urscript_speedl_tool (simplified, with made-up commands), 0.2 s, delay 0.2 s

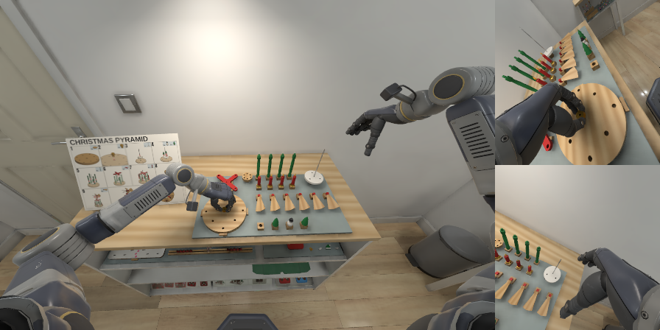R 360 301 449, -17 98 0, 1 0 100, 96, tips 15 -12 123, 21 106 124, 4 106 125, -13 107 122, -28 104 102. L -93 566 370, 0 100 0, -97 0 -24, 11, tips 15 -34 124, 25 -58 126, 6 -61 125, -10 -43 56, -22 -42 51. Base. Camera 614, 0 67 74, 100 0 0

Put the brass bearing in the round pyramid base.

right: speedl(in_tool([0.000, 0.000, 0.000, 0.00, 0.00, 0.00]), a=5)
right: rq_move(0)
right: set_thumb([0.000, 0.000, 0.000])
right: set_index([0.000, 0.000, 0.000])
right: set_middle([0.000, 0.000, 0.000])
right: set_ring([0.000, 0.000, 0.000])
right: set_little([0.000, 0.000, 0.000])
left: speedl(in_tool([0.000, -0.001, 0.011, 0.00, 0.00, 0.00]), a=5)
left: rq_move(255)
left: set_thumb([0.000, 0.000, 0.000])
left: set_index([0.000, 0.000, 0.000])
left: set_middle([0.000, 0.000, 0.000])
left: set_ring([0.000, 0.000, 0.000])
left: set_little([0.000, 0.000, 0.000])
set_base([0.000, 0.000, 0.00])
